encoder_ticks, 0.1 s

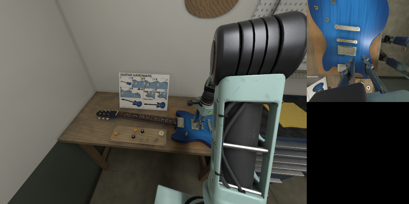R joints -26 26 -32 112 19 46 48, 476 0 133, 1 0 -100, -90 -44 -1, 27. Torso joints 424. Base. Head 15 42. Camera 1 157 688, 72 19 -67, 26 -97 0
1750,2346,1686,3323,2264,2574,2591,27,424,0,0,2048,2219,2526

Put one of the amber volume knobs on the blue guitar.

1709,2332,1706,3337,2244,2569,2589,27,424,0,0,2048,2218,2526
